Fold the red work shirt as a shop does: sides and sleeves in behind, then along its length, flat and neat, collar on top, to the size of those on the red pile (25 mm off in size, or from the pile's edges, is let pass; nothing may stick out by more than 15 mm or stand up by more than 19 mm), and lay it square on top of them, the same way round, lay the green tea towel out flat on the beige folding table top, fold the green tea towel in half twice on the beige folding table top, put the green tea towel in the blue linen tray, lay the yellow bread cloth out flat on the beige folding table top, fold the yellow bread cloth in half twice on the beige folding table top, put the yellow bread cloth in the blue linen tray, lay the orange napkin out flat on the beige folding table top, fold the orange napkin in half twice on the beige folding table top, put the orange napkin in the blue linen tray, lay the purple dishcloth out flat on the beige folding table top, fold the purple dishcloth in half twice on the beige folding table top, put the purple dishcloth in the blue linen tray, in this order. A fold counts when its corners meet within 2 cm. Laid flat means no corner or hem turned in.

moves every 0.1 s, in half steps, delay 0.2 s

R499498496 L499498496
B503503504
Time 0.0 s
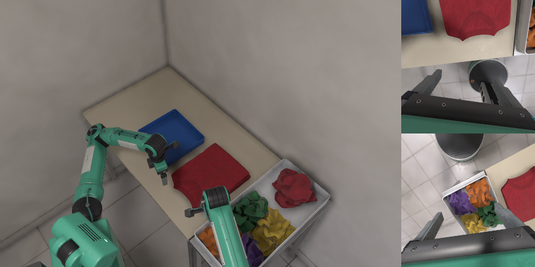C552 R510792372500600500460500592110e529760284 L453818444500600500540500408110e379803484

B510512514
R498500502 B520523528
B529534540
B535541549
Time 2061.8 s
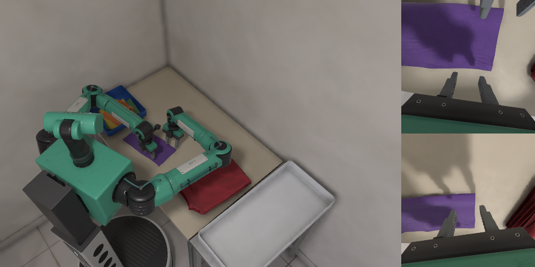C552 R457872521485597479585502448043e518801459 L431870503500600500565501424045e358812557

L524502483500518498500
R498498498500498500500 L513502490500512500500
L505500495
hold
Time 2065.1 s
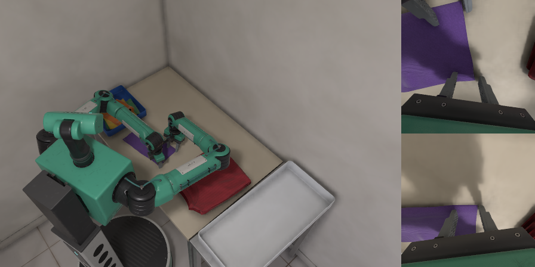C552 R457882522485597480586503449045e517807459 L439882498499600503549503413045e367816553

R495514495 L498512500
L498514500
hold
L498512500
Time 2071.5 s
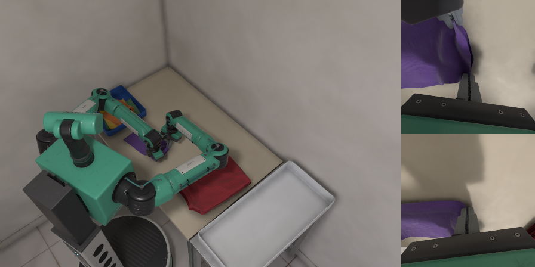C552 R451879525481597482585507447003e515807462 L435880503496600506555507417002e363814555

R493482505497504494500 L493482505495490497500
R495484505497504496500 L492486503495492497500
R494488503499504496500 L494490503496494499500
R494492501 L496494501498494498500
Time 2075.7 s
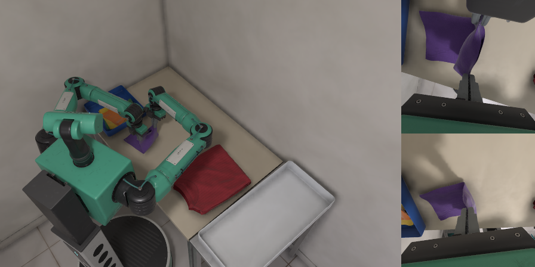C552 R432855541484597479579500438003e498795479 L415855519500600500579500438002e334801562

R498500498 L498500498
R496502501 L496502501
R493504505 L492506503
R489506508 L491508505500498500500
R485510510 L487510508500496500500
R482512513 L485512510
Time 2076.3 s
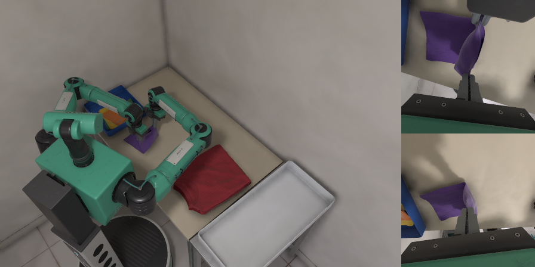C552 R432856542484597479579500438003e497795479 L415856520500600500578500438002e332802562

R482512513 L485514510500496500500
R482512513 L485514510498496500500
R484514512500502500500 L485514510498496498500
R484516512500502498500 L485516510498496498500
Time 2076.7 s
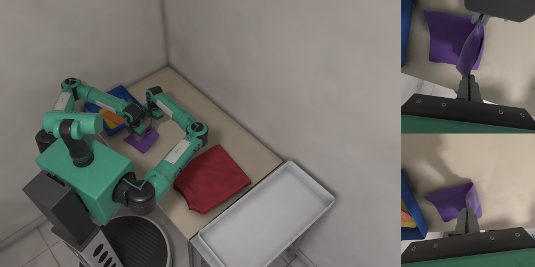C552 R428858545484597479579499438003e493797482 L412858522500600500580500440002e328803561

R485516510499502496500 L485516510498496498500
R485514510499502496500 L487516510497496496500
R485514510497502496500 L487516510
R485516510497502496500 L487516510497498496500
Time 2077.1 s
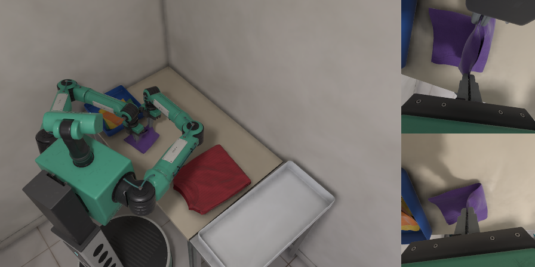C552 R424862548486597479578498437003e486799485 L408862525501600498582498442002e321805560

R485516510497502496500 L487516510497496496500
R485516512499504496500 L485516510497496496500
R485516510497502496500 L485516510497496496500
R485516510497502496500 L485516510495496497500
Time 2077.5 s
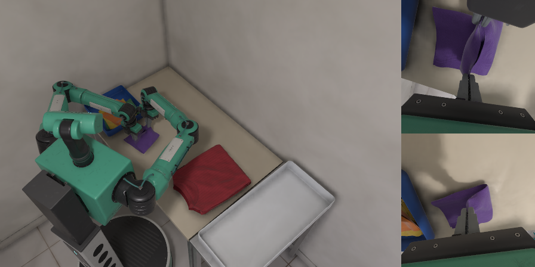C552 R421866551488596477577495436003e481800488 L406866528504600497583495444002e316806559

R483516510497502494500 L485516510495494495500
R483514510497502494500 L485516510495494495500
R485512510497502494500 L485514510495496495500
R489510508497502494500 L489510508497496496500
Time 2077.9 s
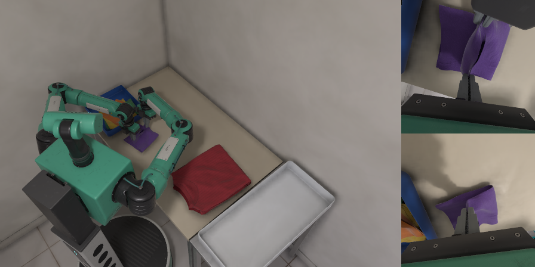C552 R418869553490596475575491435003e474802490 L403869531507600494584491447002e310808558

R492506503 L492508503497496496500
R496502501 L496504501
R500500498500500500500
hold
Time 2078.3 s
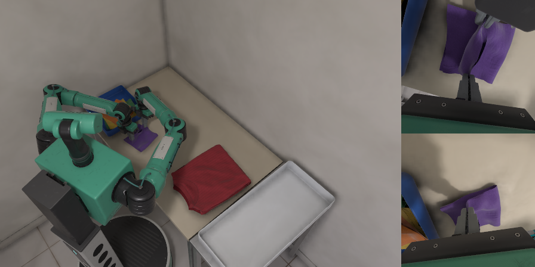C552 R415872556493596473574487434003e468803492 L400872533510599492585487450002e304809556

hold
R500498498
hold
R503498495 L502498498 B500500501
R507498495500502500500 L505498495 B500500503
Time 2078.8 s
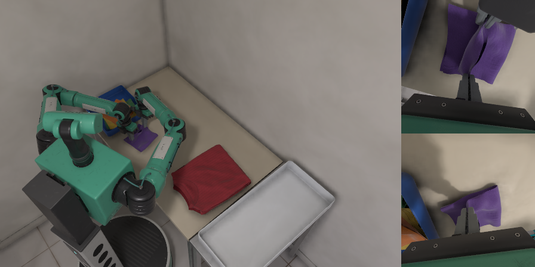C552 R415872556493596473574487434003e467803492 L400873533511599491585486450002e304809556

R511498494 L509498495500502500500 B500500505
R513498494500502500500 L513498494 B500500507
R519496493500504500500 L516500496500504500500 B500500509
R523496491500506500500 L520498495500504500500 B500500511
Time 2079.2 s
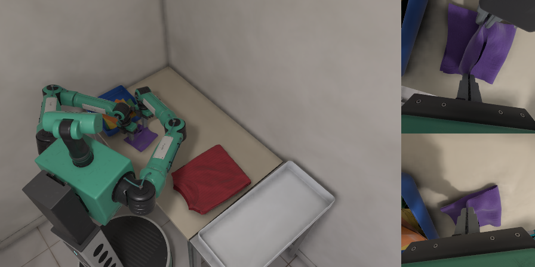C552 R415872556493596473574486434003e468803493 L400872533511599491586486450002e304809555

R527498490500506500500 L521498493500506500500 B500501512
R529498490500506500500 L525498491500506500500 B500501514
R533498489500506500500 L525500493500506500500 B500500516
R535498487500506500500 L529498492500506500500 B500500518
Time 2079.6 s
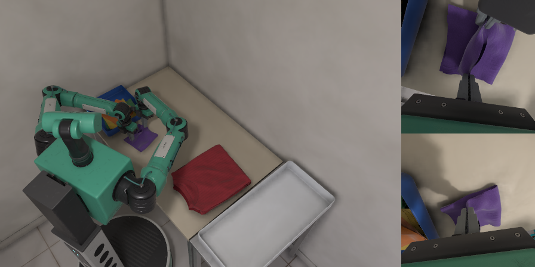C552 R415872556493596473574486434003e471803495 L400872533511599491585486450002e303810554

R539498487500508500500 L533498489500508500500 B499500519
R541496486500508500500 L535498491500508500500 B499500520
R543496486500508500500 L535498491500508500500 B500500521
R546496486500508500500 L539498489500508500500 B500501523
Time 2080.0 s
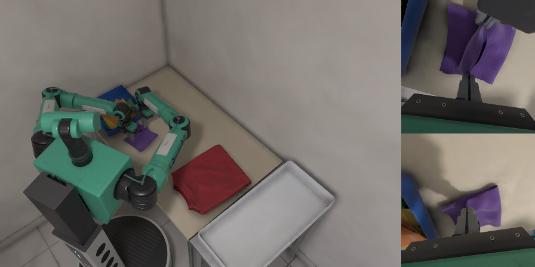C552 R415873556493596473574486434003e474803497 L400873533510599491585486450002e303811552

R548500485500510500500 L539500491500510500500 B500501523
R548498483500510500500 L539498489500510500500 B500500524
R548496483500510500500 L541498488500510500500 B500500524
R550498483500510500500 L543498488500510500500 B499500525
